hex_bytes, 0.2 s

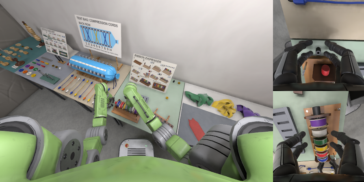R -38 713 305, -1 100 1, -47 1 -88, 68, tips 18 -42 147, 18 42 147, -18 42 146, -18 -42 147. L -250 787 364, 0 100 0, 39 0 92, 32, tips 18 24 147, 18 -24 147, -18 -24 147, -18 24 146. Base. Head 0 57. Camera 817, 0 84 54, 100 0 0

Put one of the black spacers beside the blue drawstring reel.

8A77927AA82B7CA9C681F8008208018007E98008007E880080080B8008067FB858800800800CA78007F37FF8008018008008028008007E97FF800800800800800
